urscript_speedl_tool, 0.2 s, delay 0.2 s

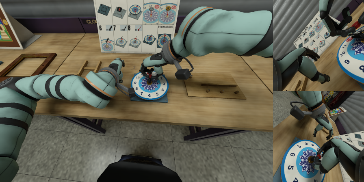R 41 273 240, 0 100 0, -88 0 48, 2, tips 14 28 90, 15 48 92, 5 36 60. L -76 290 287, 3 89 45, -5 45 -89, 60, tips 13 -3 104, 18 -75 105, 4 -75 105. Base. Camera 336, -3 84 55, 100 4 0

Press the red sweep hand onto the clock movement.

speedl(in_tool([0.000, 0.001, 0.003, 0.00, 0.00, 0.00]), a=5) # right
rq_move(249) # right
set_thumb([0.006, -0.001, 0.000]) # right
set_index([0.000, 0.000, 0.000]) # right
set_middle([0.000, 0.000, 0.000]) # right
speedl(in_tool([0.000, 0.000, 0.000, 0.00, 0.00, 0.00]), a=5) # left
rq_move(66) # left
set_thumb([0.000, 0.000, 0.000]) # left
set_index([0.000, 0.000, 0.000]) # left
set_middle([0.000, 0.000, 0.000]) # left
set_base([0.000, 0.000, 0.00])
